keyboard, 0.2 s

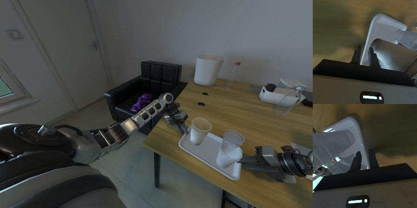R 356 449 212, -48 79 38, 62 61 -49, 22. L 150 448 373, 48 79 -38, 62 -62 -48, 22. Base. Head 38 35. Camera 472, 0 57 82, 100 0 0

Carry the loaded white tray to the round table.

R> a1 w1 k1 l2 L> d1 i2 j2
